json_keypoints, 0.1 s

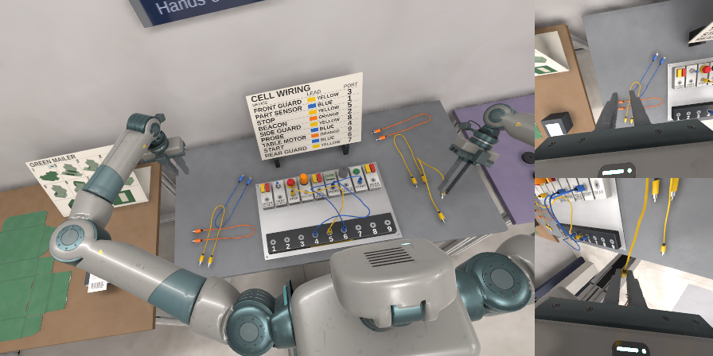R 393 -383 191, -46 54 -70, -27 -84 -46, 14. L 599 482 278, 0 0 -100, 0 -100 0, 27. Base. Camera 29 108 1163, 47 7 -88, -13 -98 -15
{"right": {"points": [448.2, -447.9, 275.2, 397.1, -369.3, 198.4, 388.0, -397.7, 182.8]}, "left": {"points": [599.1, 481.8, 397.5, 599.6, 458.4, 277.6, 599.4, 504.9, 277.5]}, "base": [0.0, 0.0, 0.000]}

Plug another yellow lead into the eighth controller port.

{"right": {"points": [437.4, -440.8, 325.4, 390.6, -365.0, 244.4, 390.9, -381.1, 231.7]}, "left": {"points": [599.1, 482.1, 397.4, 599.6, 458.7, 277.4, 599.4, 505.2, 277.4]}}
